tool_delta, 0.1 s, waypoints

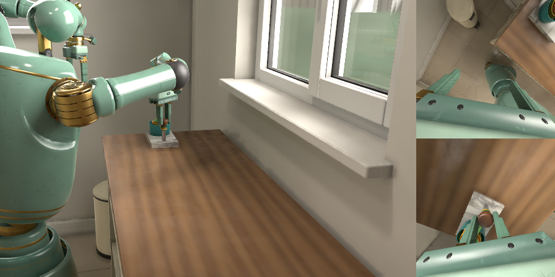R -156 438 1586, 1 100 1, -57 1 -82, 33. L -499 296 1678, 0 100 0, 65 0 -76, 110. Base. Camera 541, 1 30 95, 100 -3 0

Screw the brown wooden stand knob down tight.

R500500499500501556494 L500500500 B500500499
